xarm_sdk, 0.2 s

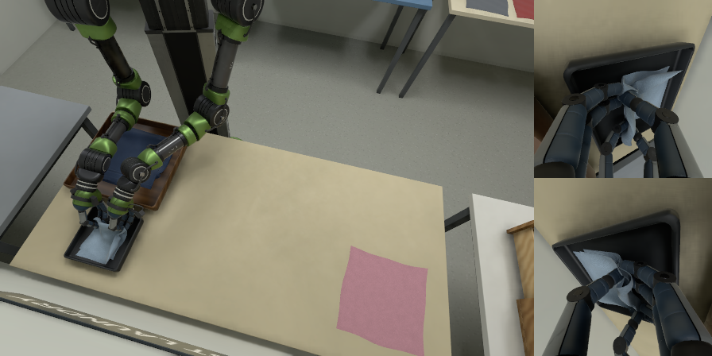R 548 -333 36, 47 -3 -88, -76 50 -42, 0, tips 0 -7 145, 12 5 147, -12 7 147. L 571 -245 41, 35 -29 -89, 79 -42 45, 0, tips 0 4 143, 12 -9 144, -12 -7 146. Base. Camera 922 214 1016, -46 7 -88, 9 100 3
right.set_servo_cartesian([548.2, -333.0, 36.2, -154.4, 12.2, -117.8])
right.set_gripper_position(0)
right.move_thumb(0.0, -7.0, 145.1)
right.move_index(11.5, 5.2, 146.6)
right.move_middle(-11.5, 6.5, 146.9)
left.set_servo_cartesian([571.1, -244.9, 40.5, 153.3, 4.6, 59.4])
left.set_gripper_position(0)
left.move_thumb(0.0, 3.6, 143.0)
left.move_index(11.5, -8.7, 143.7)
left.move_middle(-11.5, -7.2, 146.3)
base.move(0.0, 0.0, 0.0)

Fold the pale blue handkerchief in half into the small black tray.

right.set_servo_cartesian([543.5, -332.2, 42.0, -156.6, 12.0, -118.3])
right.set_gripper_position(175)
right.move_thumb(0.0, -24.0, 145.2)
right.move_index(11.5, 23.2, 146.6)
right.move_middle(-11.5, 22.5, 146.9)
left.set_servo_cartesian([567.2, -243.4, 45.5, 154.5, 5.0, 59.5])
left.set_gripper_position(176)
left.move_thumb(0.0, 23.6, 145.0)
left.move_index(11.5, -22.7, 146.7)
left.move_middle(-11.5, -23.2, 146.3)
base.move(0.0, 0.1, 0.0)
